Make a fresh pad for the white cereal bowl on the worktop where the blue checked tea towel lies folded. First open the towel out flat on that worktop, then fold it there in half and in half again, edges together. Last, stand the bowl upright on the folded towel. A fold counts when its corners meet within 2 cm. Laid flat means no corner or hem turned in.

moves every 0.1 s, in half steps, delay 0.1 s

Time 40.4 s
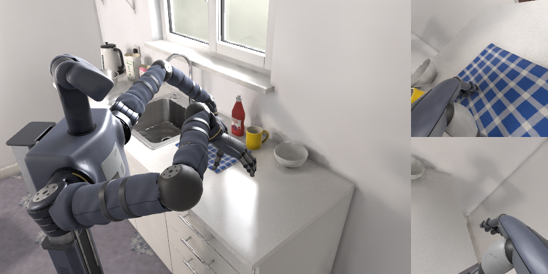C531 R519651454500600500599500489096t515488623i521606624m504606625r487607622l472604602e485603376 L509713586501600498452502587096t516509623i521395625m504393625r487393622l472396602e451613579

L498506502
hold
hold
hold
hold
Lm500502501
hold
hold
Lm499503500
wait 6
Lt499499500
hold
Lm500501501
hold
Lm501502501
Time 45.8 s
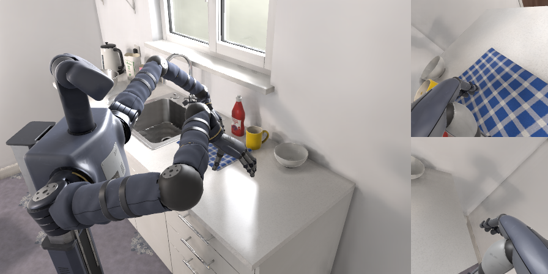C531 R519651454500600500599500489096t515488623i521606624m504606625r487607622l472604602e485603376 L501704597502600499447502585096t515512623i521395625m504394626r487393622l472396602e446608579

L452494529500490502500
L456500533500492500500
L463504538500494500500
L471506537500494502500
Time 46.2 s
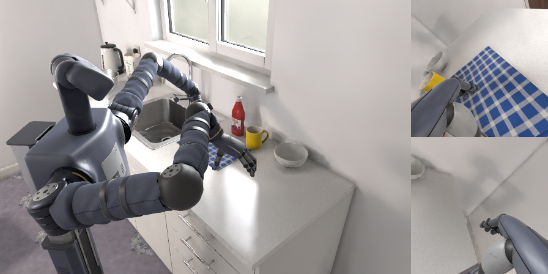C531 R519651454500600500599500489096t515488623i521606624m504606625r487607622l472604602e485603376 L491702604502600499441502581096t515512623i521395625m504393625r487393622l472396602e441605580

L478506531500494502500
L485504522
L490502512500498500500
L495502505
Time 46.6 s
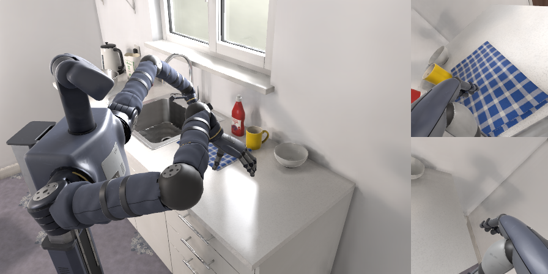C531 R519651454500600500599500489096t515488623i521606624m504606625r487607622l472604602e485603376 L486704611501600499438502579096t515512623i521395625m504393625r487393622l472396602e440609581

hold
hold
hold
Lt500490501i501497499m500512501r500506501l500508504
Lt499489501i501508502m500515501r499515503l497512506
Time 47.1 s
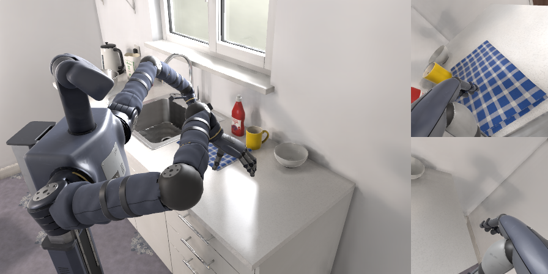C531 R519651454500600500599500489096t515488623i521606624m504606625r487607622l472604602e485603376 L485704612501600499438502578096t515512623i521395625m504393625r487393622l472396602e439609582

Lt500488501i502514504m499514501r497515503l496513506
Lt500489500i502515504m498509502r497515502l497513505
Li501515502m499508502r498515501l498513504
Li500515502m500509502r500515500l498513503
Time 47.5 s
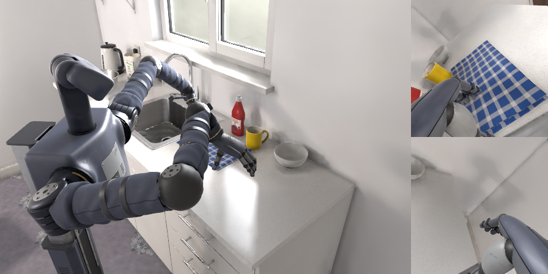C531 R519651454500600500599500489096t515488623i521606624m504606625r487607622l472604602e485603376 L485704612501600499438502578075t515498624i523407628m503409627r485409625l469410609e439609582

Li499515501m500510501r501514499l499513502
Li499515499m500510500r502514498
Li499514499m500511499r502513498l501507500
Li499510499m501511499r502512498l502506500
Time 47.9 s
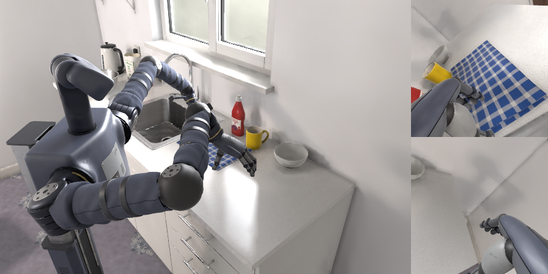C531 R519651454500600500599500489096t515488623i521606624m504606625r487607622l472604602e485603376 L485704612501600499438502578055t515493624i523426629m503421628r485428624l467426612e439609582

Li499511498m501510499r501511498l502505500
Li499507498m501510499l502505499
Lm500510498
L502502500i500503499m500509498
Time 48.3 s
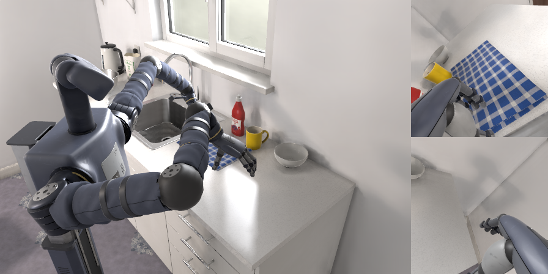C531 R519651454500600500599500489096t515488623i521606624m504606625r487607622l472604602e485603376 L485704612501600499438502578041t515493624i521440627m504434627r487442622l469433612e439609582

L504508501i500503499l501504499
L506516501
L508520501l502504499
L510524501498500498500l501503499
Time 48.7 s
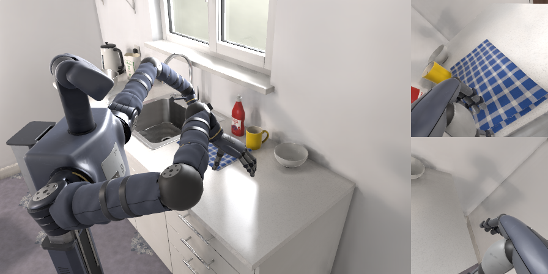C531 R519651454500600500599500489096t515488623i521606624m504606625r487607622l472604602e485603376 L486706612501600499438502578035t515493624i521443626m504442625r487443622l471437611e439611582

L510526501
L510524499
L508518499
L506512499
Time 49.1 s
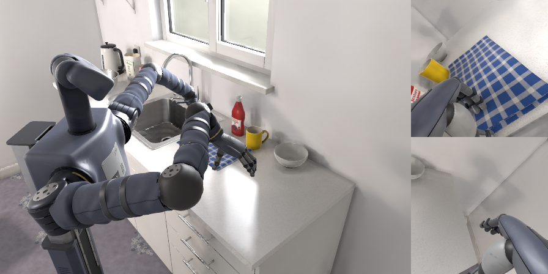C531 R519651454500600500599500489096t515488623i521606624m504606625r487607622l472604602e485603376 L488711612502600497438503578035t515493624i521443626m504443625r487443622l472440610e439618584

L504506499
hold
hold
hold
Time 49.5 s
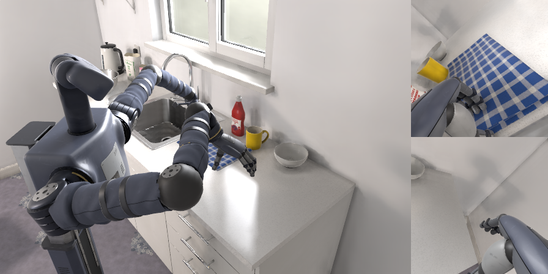C531 R519651454500600500599500489096t515488623i521606624m504606625r487607622l472604602e485603376 L489713612502600498438503578035t515493624i521444625m504443625r487443622l472440610e439620584

Lt500486500
hold
hold
hold
hold
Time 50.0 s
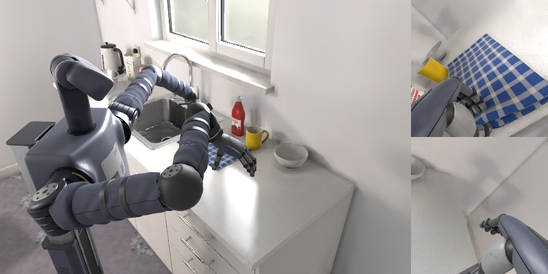C531 R519651454500600500599500489096t515488623i521606624m504606625r487607622l472604602e485603376 L489713612502600498438503578022t515481624i521444625m504443625r487443622l472440610e439620584

hold
hold
hold
hold
Lt500514500
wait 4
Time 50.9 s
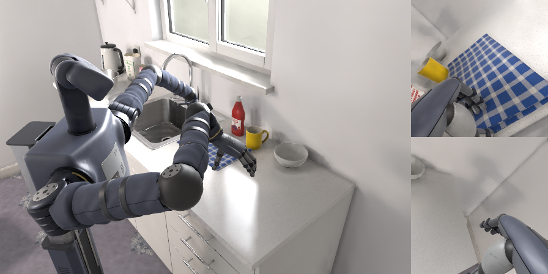C531 R519651454500600500599500489096t515488623i521606624m504606625r487607622l472604602e485603376 L489713612502600498438503578034t515492625i521444625m504443625r487443622l472440610e439620584

hold
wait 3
L500504500502500502500
L502502498507500505500
hold
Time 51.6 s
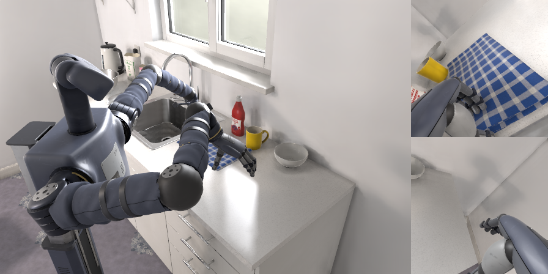C531 R519651454500600500599500489096t515488623i521606624m504606625r487607622l472604602e485603376 L489713612501600499438502578035t515494624i521444625m504443625r487443622l472440610e439620584

L500504500i500499500
hold
hold
Lt500485500
hold
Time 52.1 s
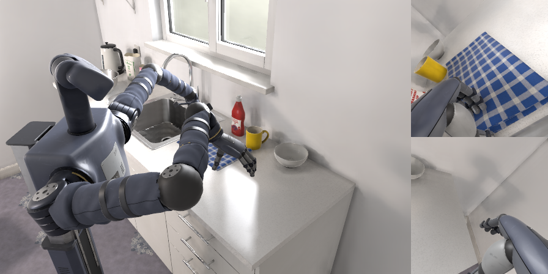C531 R519651454500600500599500489096t515488623i521606624m504606625r487607622l472604602e485603376 L489713612500600500438500578035t515494624i521444625m504443625r487443622l472440610e439618583

hold
hold
hold
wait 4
L500502500502500502500
